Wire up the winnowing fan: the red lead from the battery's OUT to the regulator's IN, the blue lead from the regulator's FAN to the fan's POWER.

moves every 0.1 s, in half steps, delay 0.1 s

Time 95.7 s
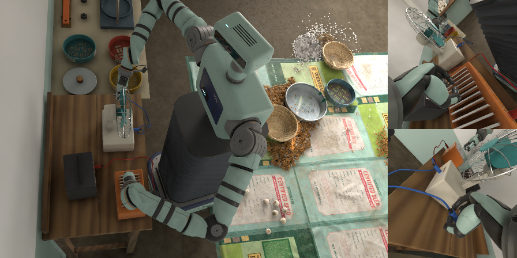C561 R486848466480597491486488402002t515529590i517549591m505538553e525778554 L503832360505600500535499406001t515471591i516451592m506463563e578792313

R598496464492480494500
R595494453492480494500
R593492441493478496500
R583490427495480495500t501507497
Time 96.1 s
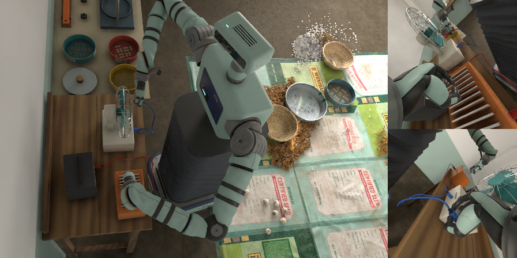C561 R507847459485597482500482402002t514529590i517549591m505538553e529782555 L503832360505600500535498406001t515471591i516451592m506463563e578792313

R569490414495482495500t501506498i499493497
R557496405495484497500t502507497i500492496
R542500399495488497500t502508496
R530502398498490499500
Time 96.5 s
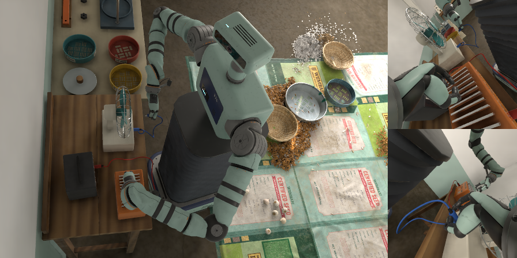C561 R522845438490597476513477404002t515529590i516549591m505538553e524806540 L503832360505600500535498406001t515471591i516451592m506463563e578792313

R523502396498492501500 L503500497
R517502391498494501500t501508497i500491495e475554395 L504506493
R512500387498496501500 L507512490
R512498389499498502500 L509518487
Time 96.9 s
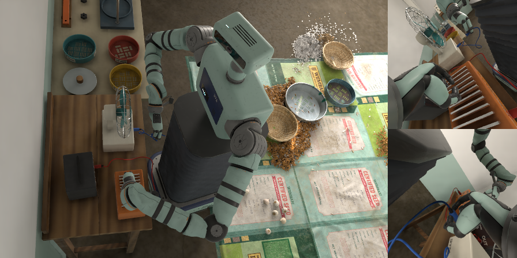C561 R526846414492596474519476405001t515529589i515548591m505538553e519820515 L503833359505600500535498406001t515471591i516451592m506463563e578792313

R515498392499500504500 L509520487
R513496392497502505500 L508518492
R512492393497502505500 L505516495
R510490393499502504500 L504514499
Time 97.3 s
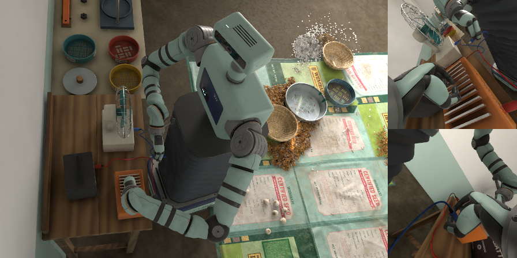C561 R529846389489596473520476405001t515529590i515548591m505538553e518825490 L504837357505600500535499406001t515471591i516451591m506463563e580794313

R510490395500504506500 L506516498
R504492401 L506520498i499499501
R500494411499504504500 L505522496
R499496430499504504500 L505522496t500500501
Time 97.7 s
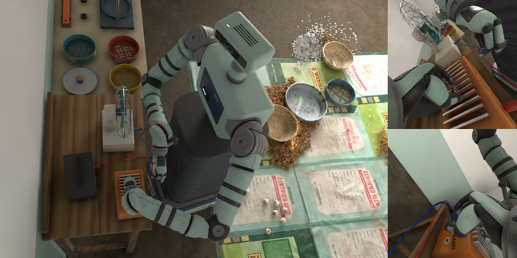C561 R530844367486596474520477405001t515529590i515548591m505538553e520822468 L504837357504600500535499406001t515471589i516451590m506463563e580794313

R498496449499504504500 Lt500496499i500502500m500500498
R497496466 Lt501493498i501505499m500500497
R498498480 Lt501492497i501507498
R501498489500502500500t501505498i501495497 Li501506500m500500497
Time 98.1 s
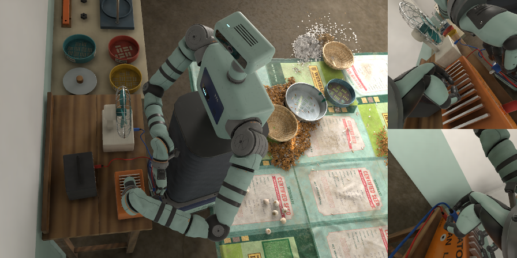C561 R530843357483595474518478404001t515529590i515548591m505538553e522819460 L504838357504600500535499406000t515469588i516453588m506463561e580794313

Rt501502499i501497498 Li500503501m500500497
Lt501497501i500500502
Lt500498501i499499502m500500497
Lt500500502i499498503
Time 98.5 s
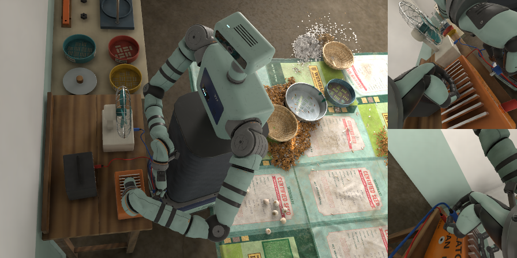C561 R530843357483595475518478404002t515528590i516548591m505538553e522819460 L504838357504600500535499406000t515466587i517457587m506463557e580795313

Lt500501502i499497503m500500497
Lt500502503i499496504
Lm499500500
R499502498 Lt500503503m500500502
R498502499 Li499495504m500500503
